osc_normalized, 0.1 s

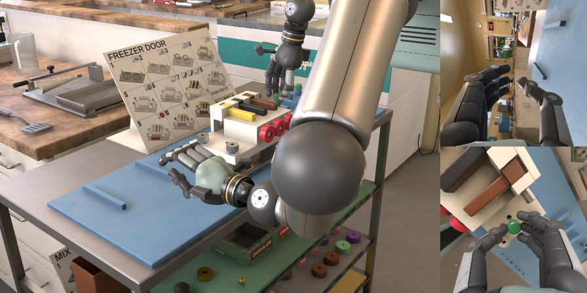R 494 -122 140, 19 10 -98, 82 -56 11, 19, tips 0 -18 144, 23 14 145, 0 19 147, -23 13 145. L 418 352 133, 100 0 0, 0 0 -100, 14, tips 0 17 145, 23 -15 147, 0 -15 147, -23 -15 147. Base. Camera -231 931 566, 61 -67 -42, -75 -66 -4

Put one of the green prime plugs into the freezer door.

[-0.003, 0.012, -0.028, 0.000, -0.004, 0.024, 0.93, 0.000, 0.000, 0.000, 0.000, 0.000, 0.000, 0.000, 0.000, 0.000, 0.000, 0.000, 0.000, 0.000, 0.000, 0.000, 0.000, 0.000, 0.000, 0.77, 0.000, 0.000, 0.000, 0.000, 0.000, 0.000, 0.000, 0.000, 0.000, 0.000, 0.000, 0.000, 0.000, 0.000, 0.000]
